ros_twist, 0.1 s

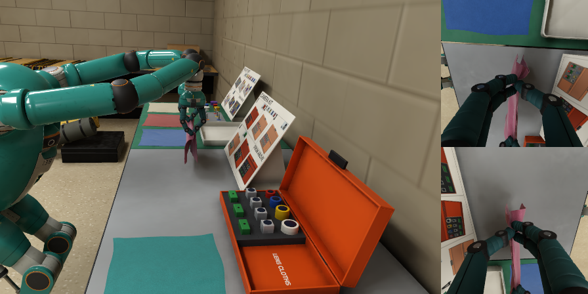R 625 6 156, -1 0 -100, -100 -2 1, 0, tips 0 -8 145, 12 3 147, -12 4 147. L 620 177 157, -1 0 -100, 100 1 -1, 0, tips 0 8 145, 12 -3 146, -12 -3 147. Base. Camera 560 -1168 518, 14 93 -34, 99 -13 5

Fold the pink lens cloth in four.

right_twist: {linear: {x: 0.000, y: 0.000, z: 0.000}, angular: {x: 0.00, y: 0.00, z: 0.00}}
right_gripper: {position: 0.000}
right_thumb: {thumb_x: 0.000, thumb_y: 0.000, thumb_z: 0.000}
right_index: {index_x: 0.000, index_y: 0.000, index_z: 0.000}
right_middle: {middle_x: 0.000, middle_y: 0.000, middle_z: 0.000}
left_twist: {linear: {x: 0.000, y: 0.000, z: 0.000}, angular: {x: 0.00, y: 0.00, z: 0.00}}
left_gripper: {position: 0.000}
left_thumb: {thumb_x: 0.000, thumb_y: 0.000, thumb_z: 0.000}
left_index: {index_x: 0.000, index_y: 0.000, index_z: 0.000}
left_middle: {middle_x: 0.000, middle_y: 0.000, middle_z: 0.000}
cmd_vel: {linear: {x: 0.000, y: 0.000}, angular: {z: 0.00}}
